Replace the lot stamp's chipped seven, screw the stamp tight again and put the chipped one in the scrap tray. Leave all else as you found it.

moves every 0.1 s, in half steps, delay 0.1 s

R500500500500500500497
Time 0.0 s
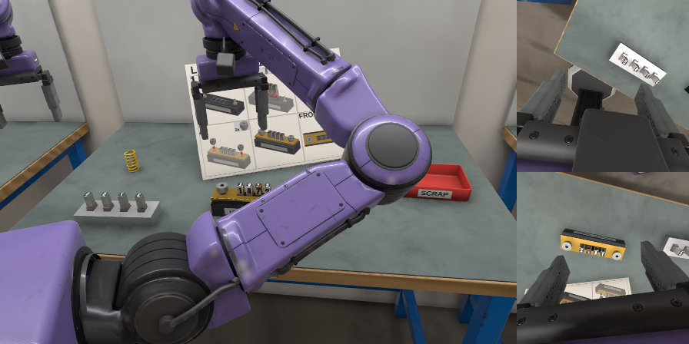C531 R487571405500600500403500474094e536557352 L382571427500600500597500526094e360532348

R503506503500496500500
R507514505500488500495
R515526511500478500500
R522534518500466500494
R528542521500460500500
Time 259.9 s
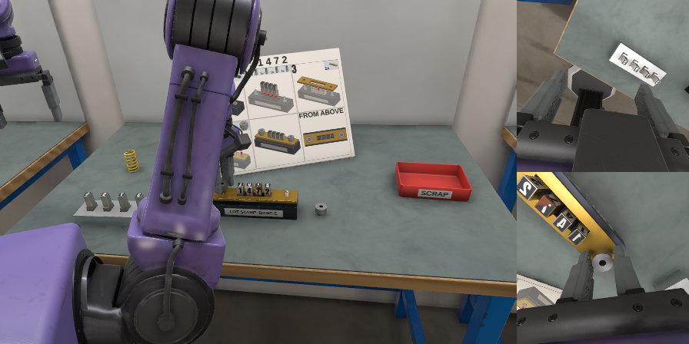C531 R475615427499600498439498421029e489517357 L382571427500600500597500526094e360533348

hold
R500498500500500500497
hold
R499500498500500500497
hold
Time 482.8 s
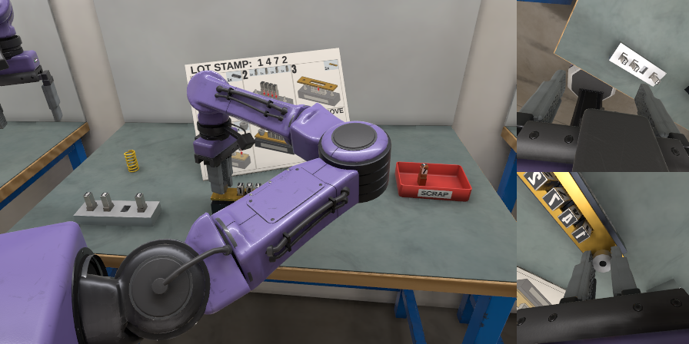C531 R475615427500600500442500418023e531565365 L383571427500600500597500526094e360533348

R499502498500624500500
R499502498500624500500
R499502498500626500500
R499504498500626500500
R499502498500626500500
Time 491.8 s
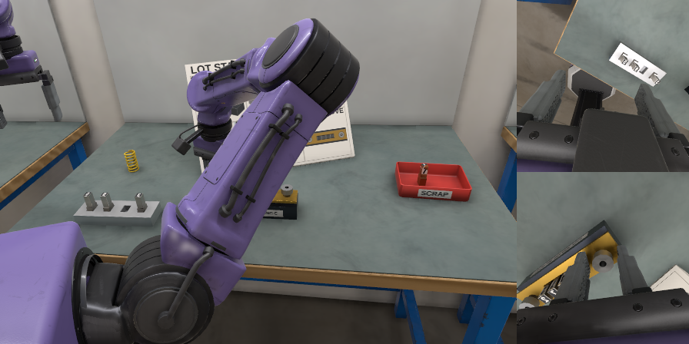C531 R475616427499600500413500549038e514532359 L383571427500600500597500526094e360533348

R499500498500418500500
R499500498500418500500
R502500499500418500500
R500500500500418500500
R500500500500418500500
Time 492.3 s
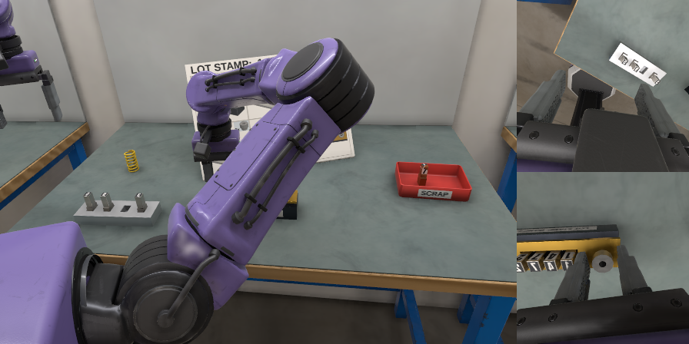C531 R475616427499600500400499493038e519538360 L383571427500600500597500526094e360533348

R498500501500418500500
R498500501500424500500
R500500500500446500500
hold
hold
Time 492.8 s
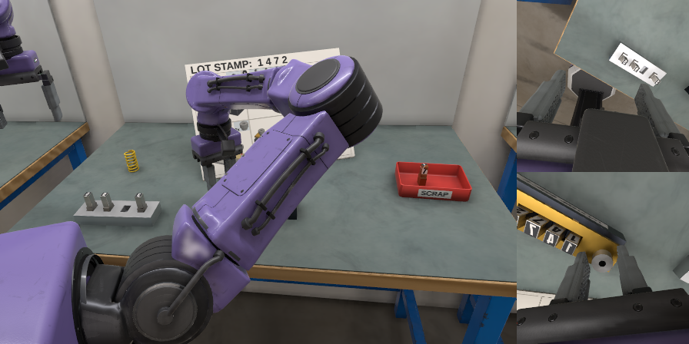C531 R475616427500600499418499443038e523543361 L383571427500600500597500526094e360533348

hold
hold
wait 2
R500500500500500500497
R499500498500498500497
R499500498500498500497
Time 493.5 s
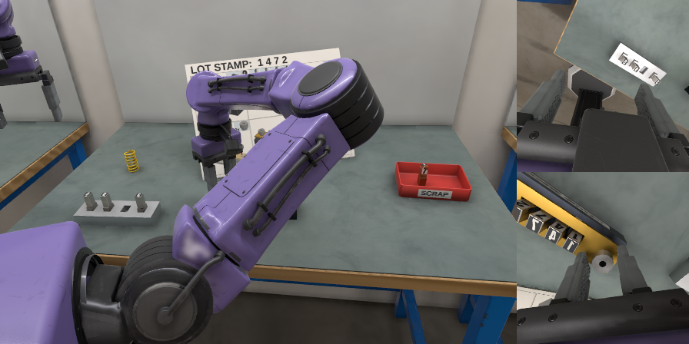C531 R475616427500600499421499439038e523543361 L383571427500600500597500526094e360533348

R500500500
R500498500500500500497
hold
R500498500502502499497
R500500500
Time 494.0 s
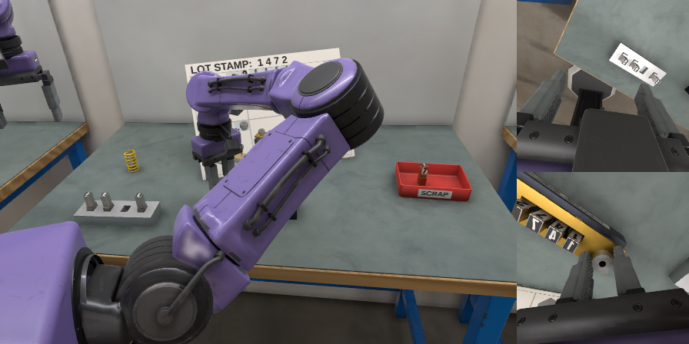C531 R475616427500600499421499439029e523543361 L383571427500600500597500526094e360533348

R500500500500500500497
hold
R500500500500500500497
hold
R500500500500500500497
R500500500500500500497
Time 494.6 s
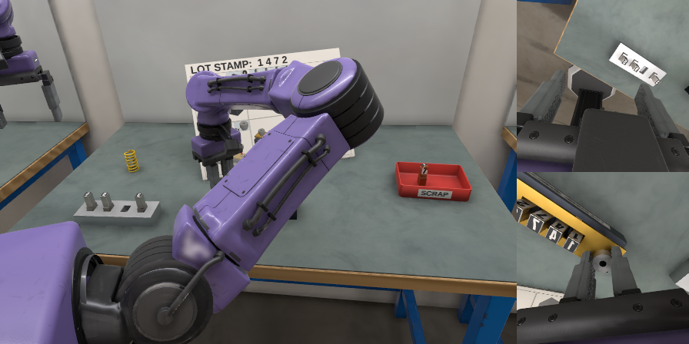C531 R475615427500600500421500439024e523543361 L383571427500600500597500526094e360533348

R500500500500500500497
R500500500500500500497
R500500500500500500497
R500500500500500500497
R500500500500500500497
R500500500500500500497
R500500500500500500497
R500500500500500500497
R500500500500500500497
R500500500500500500497
R500500500500500500497
R500500500500500500497
R500500500500500500497
R500500500500500500497
R500500500500500500497
R500500500500500500497
R500500500500500500497
R500500500500500500497
R500500500500500500497
hold
R500500500500518500500
R499500498500548500500
R499500498500576500500
R499500498500592500500
R499500498500598500500
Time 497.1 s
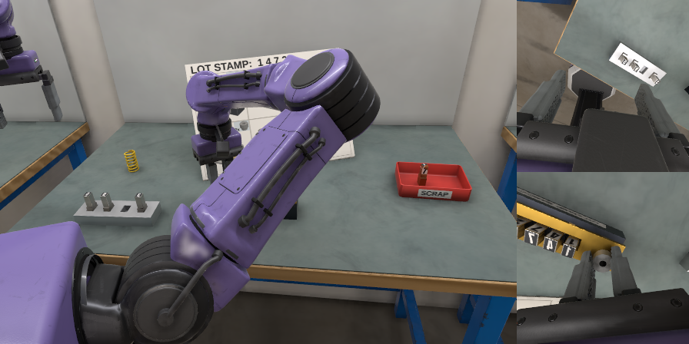C531 R475616427500600500407500462024e521540361 L383571427500600500597500526094e360533348

R500500500500598500500
R500500500500598500500
R500500500500598500500
R500500500500598500500
R500500500500598500500
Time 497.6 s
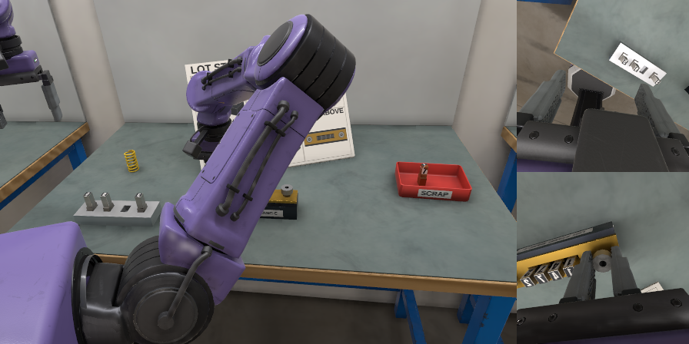C531 R475616427500600500405500530024e513530359 L383571427500600500597500526094e360533348

R500500500500598500500
R500500500500598500500
R500500500500598500500
R500500500500598500500
R500500500500598500500
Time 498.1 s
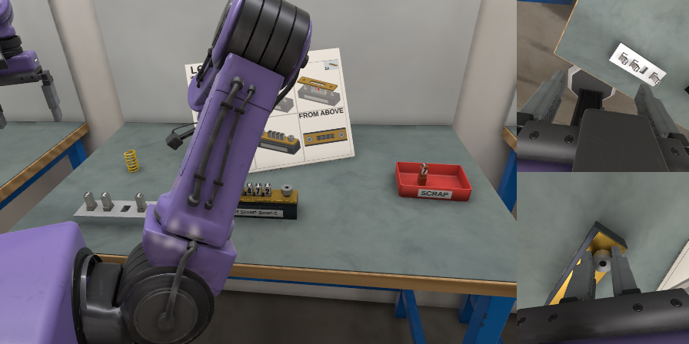C531 R475616427499600500445500584024e501522357 L383571427500600500597500526094e360533348

R500500500500598500500
R500500500500598500500
R500500500500598500500
R500500500500598500500
R500498500500598500500
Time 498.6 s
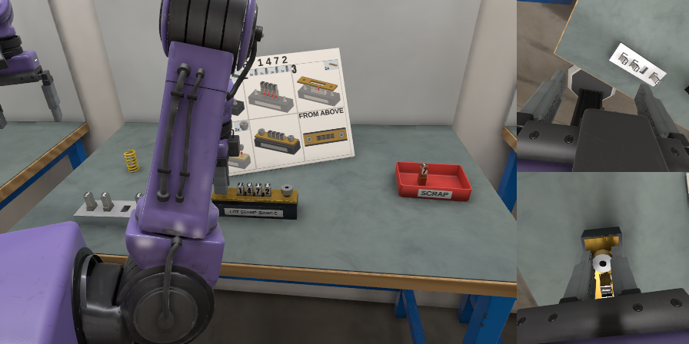C531 R474616427499600500512500599024e488517357 L382571427500600500597500526094e360533348

R500498500500598500500
R500498500499596498500
R500498500499596498500
R500498500499596498500
R500498500500578500500
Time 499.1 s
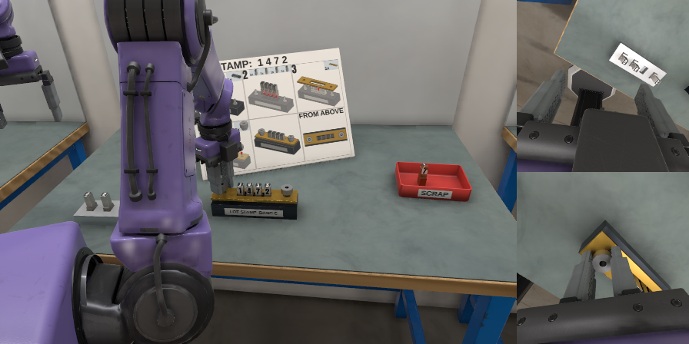C531 R474616428499600501572500569024e475515357 L383571427500600500597500526094e360533348

R500498500502550499500
hold
hold
hold
hold
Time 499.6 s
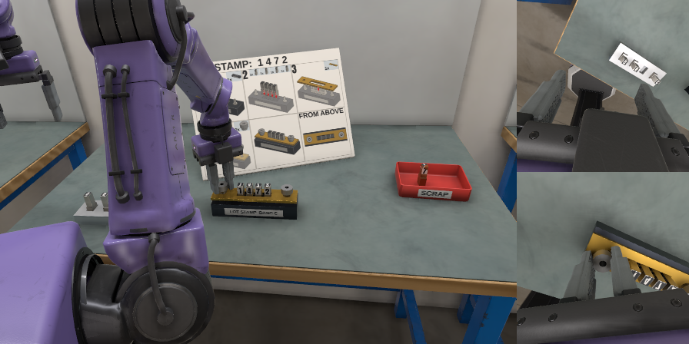C531 R475616428500600501589500546024e468515357 L383571427500600500597500526094e360533348

R500500500500500500514
hold
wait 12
R499500498500494500500
R499500498500472500500
R499498498500446500500
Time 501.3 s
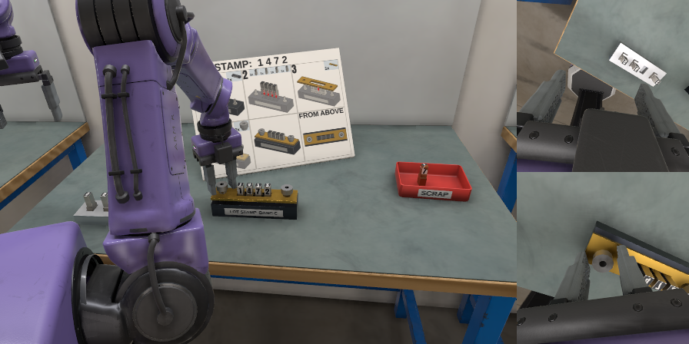C531 R475616428500600501588500547038e468515357 L382571427500600500597500526094e360533348

R500498500500428500500
R500500500500420500500
R500500500500418500500
R500500500500418500500
R500500500500418500500
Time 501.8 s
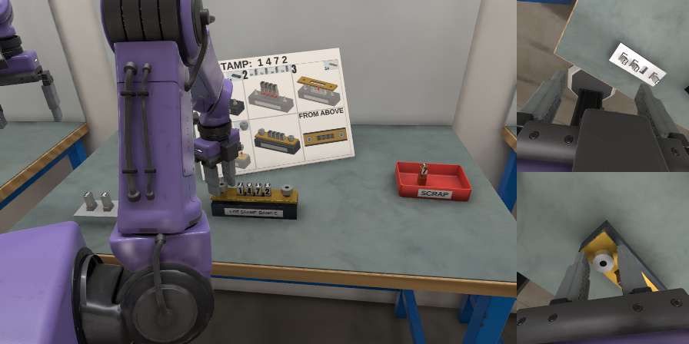C531 R474616427499600501559500581038e475515357 L383571427500600500597500526094e360533348

R500500500500418500500
R500500500500418500500
R500500500500418500500
R500500500500418500500
R500498500500418500500
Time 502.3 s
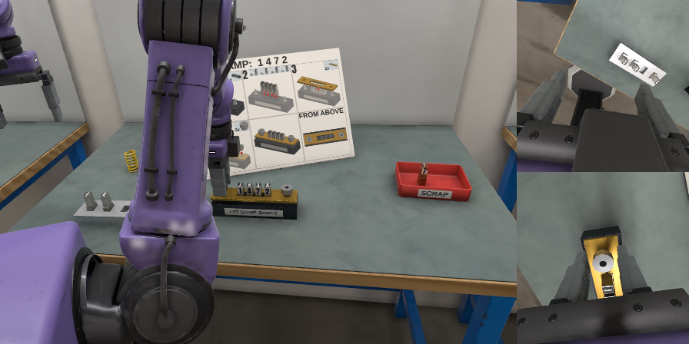C531 R474616427499600500505500600038e484516357 L383571427500600500597500526094e360533348

R500498500500418500500
R500498500500418500500
R500500500500418500500
R500500500500418500500
R500500500500418500500
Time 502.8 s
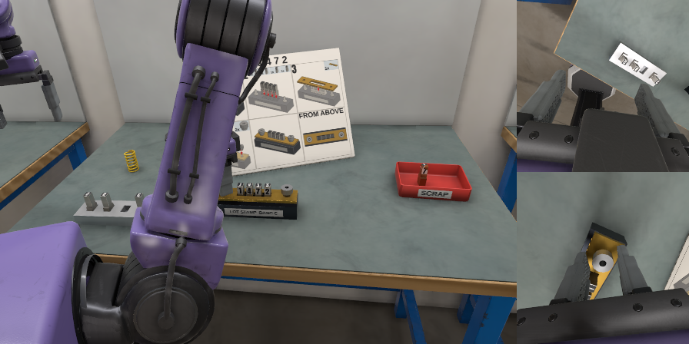C531 R475616427499600500449500586038e492518357 L383571427500600500597500526094e360533348

R500500500500418500500
R500500500500418500500
R500500500500418500500
R500500500500418500500
R500500500500418500500
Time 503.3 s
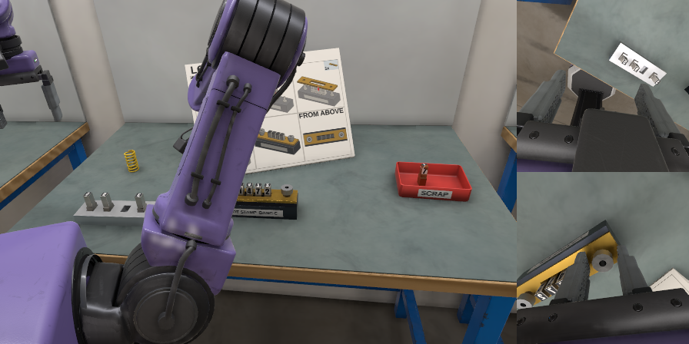C531 R475616427500600499410500544038e501522358 L383571427500600500597500526094e360533348

R502500499500418500500
R502500499500418500500
R499500498500418500500
R499500498500418500500
R499500498500424500500
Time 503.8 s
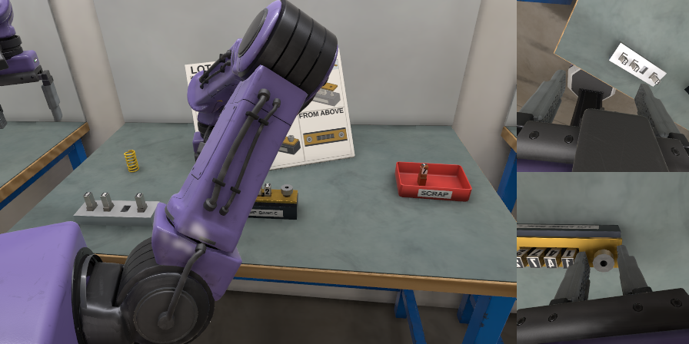C531 R475616427500600499401500487038e508527358 L383571427500600500597500526094e360533348

R500500500500446500500
hold
hold
hold
hold
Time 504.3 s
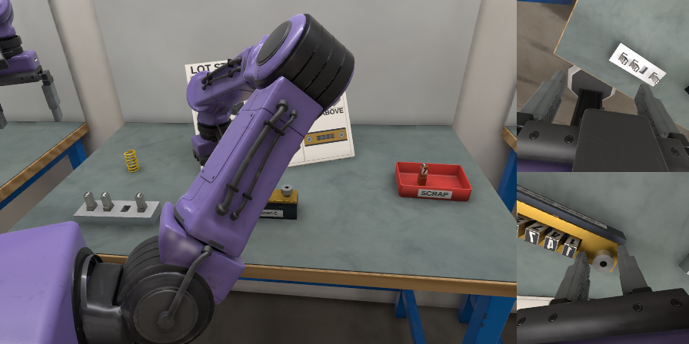C531 R475616427500600499411500454038e512530359 L383571427500600500597500526094e360533348

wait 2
R499500498500500500497
R499500498500500500497
R499500498500500500497
hold
R500500500500500500497
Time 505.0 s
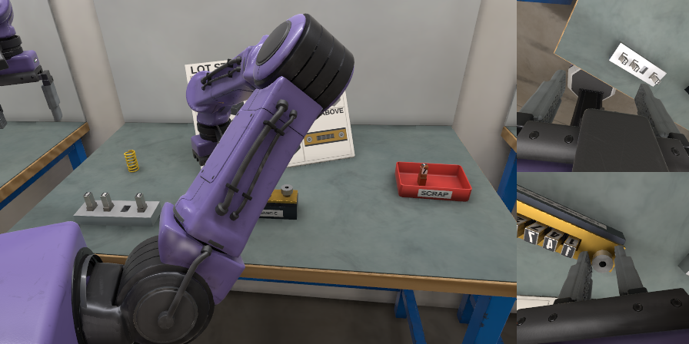C531 R475616427500600499411500454032e512530359 L382571427500600500597500526094e360533348

hold
R500498500500500500497
hold
R500498500500500500497
hold
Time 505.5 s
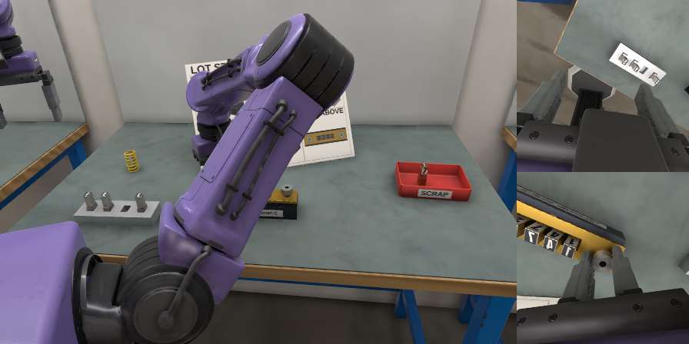C531 R475616427500600499411500454026e512530359 L383571427500600500597500526094e360533348

R500500500500500500497
hold
R500500500500500500497
R500500500500500500497
R500500500500500500497
R500500500500500500497
R500500500500500500497
R500500500500500500497
R500500500500500500497
R500500500500500500497
R500500500500500500497
R500500500500500500497
R500500500500500500497
R500500500500500500497
R500500500500500500497
R500500500500500500497
R500500500500500500497
R500500500500500500497
R500500500500500500497
R500500500500500500497
R500500500500500500497
R500500500500500500497
R500500500500500500497
hold
R500500500500520500497
R499500498500554500497
R499500498500582500500
R499500498500600500500
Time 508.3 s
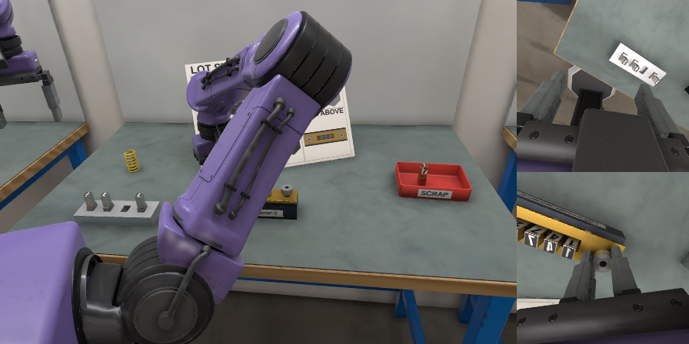C531 R475616427500600499407500463024e511529359 L383571427500600500597500526094e360533348

R497500500500604500500
R497500500500606500500
R498500501500606500500
R500500500500606500500
R500500500500606500500
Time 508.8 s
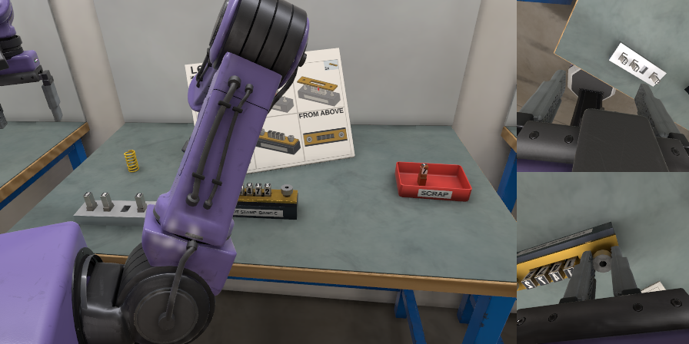C531 R475616427499600500406499533024e499521357 L383571427500600500597500526094e360533348

R500500500500606500500
R500500500500606500500
R500500500500606500500
R498500501500606500500
R498500501499606498500
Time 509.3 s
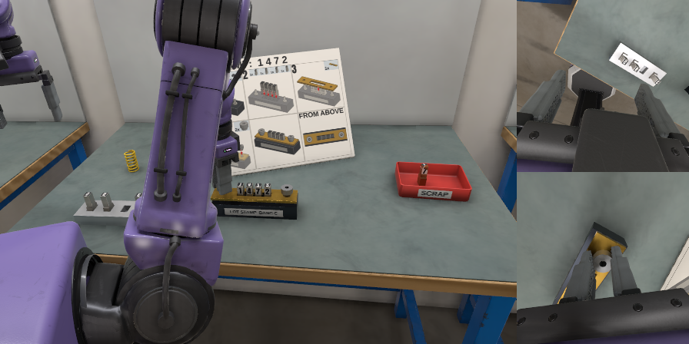C531 R474616427499600500453499588024e485516357 L383571427500600500597500526094e360533348

R498500501499606498500
R500500500500606500500
R500500500500606500500
R500498500500606500500
R500498500499606498500
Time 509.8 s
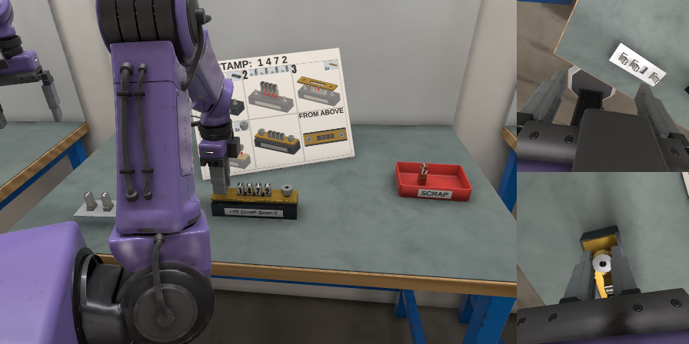C531 R474616427499600501526500597024e472515357 L383571427500600500597500526094e360533348

R500498500499606498500
R500498500499606498500
R500498500500584500500
R500498500502552499500
hold
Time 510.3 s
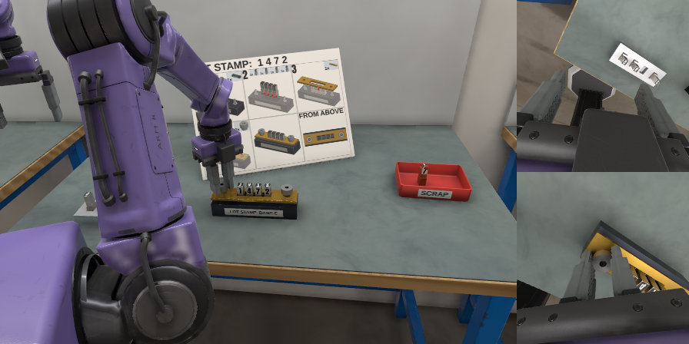C531 R474616428499600501584500555024e460516358 L383571427500600500597500526094e360533348

hold
R500498500500502500500
hold
hold
R500500500500500500514
hold
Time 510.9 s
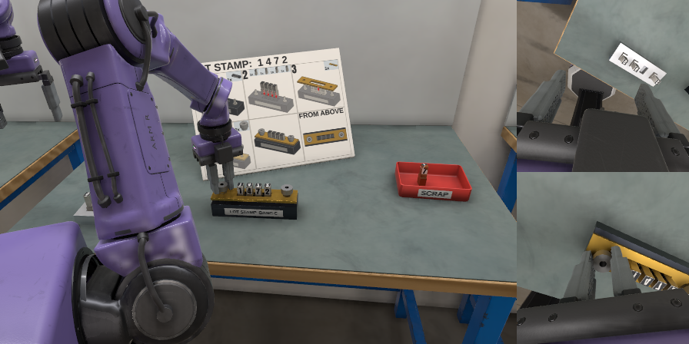C531 R474616428499600501589500546024e458516358 L383571427500600500597500526094e360533348

hold
hold
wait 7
R499498498500494500500
R499498498500472500500
R499500498500446500500
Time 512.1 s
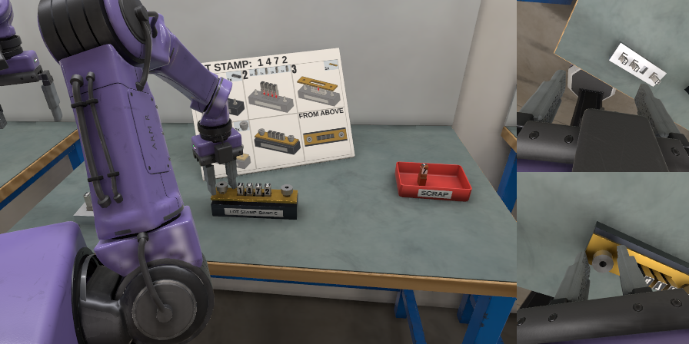C531 R474616428499600501588500547038e458516358 L382571427500600500597500526094e360533348

R500500500500428500500
R502500499500420500500
R501500502500418500500
R500500500500418500500
R500500500500418500500
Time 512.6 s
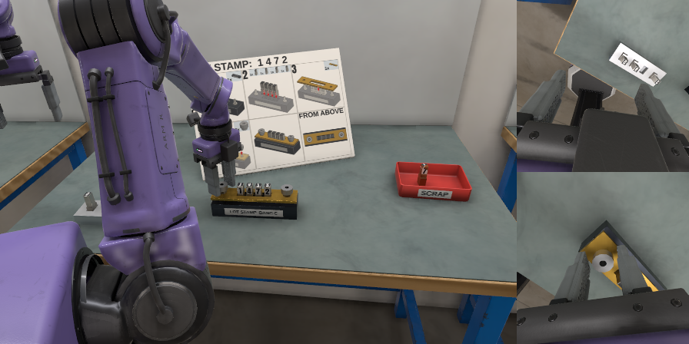C531 R474616427499600500559500581038e464515357 L383571427500600500597500526094e360533348

R500498500500418500500
R500498500500418500500
R500498500500418500500
R500500500500418500500
R499500498500418500500
